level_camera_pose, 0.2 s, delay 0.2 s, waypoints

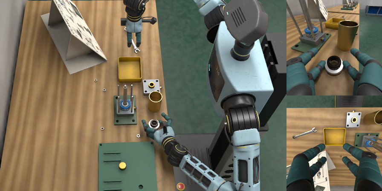R 16 1215 1060, 0 100 0, 6 0 -100, 40, tips 18 -28 131, 19 28 131, -19 28 131, -19 -28 131. L 116 1410 769, -37 37 85, 92 0 39, 75, tips 18 45 131, 19 -46 131, -19 -30 134, -19 29 134. Base. Camera 1447, 4 84 54, 100 -5 0
R504804515500600500506500400040t500500500i500500500m500500500r500500500 L529853442463537585592500539075t500500500i500500500m500500500r500500500 B500500500

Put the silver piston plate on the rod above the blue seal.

R504804515500600500506500400041i500501500m500499500 L529850442465537586592500538075m500512498r500488498
